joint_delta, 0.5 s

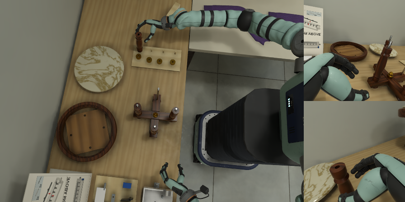R joints 32 47 -16 74 59 -31 77, 664 -361 901, 54 65 -53, 77 -64 0, 46, tips 13 10 105, 17 68 106, 3 68 106. L joints 11 45 -4 113 90 -58 53, 472 215 932, 3 -82 -58, -100 -3 0, 37, tips 13 -15 105, 17 -64 105, 4 -64 105. Torso joints 255. Base. Camera 572 194 1841, 1 -25 -97, -99 -10 2

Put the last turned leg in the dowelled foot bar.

R512481497483482503501496t500503500i500497500m500497500 L500500500500500500500501t500500500i500501500m500500500 B500500500
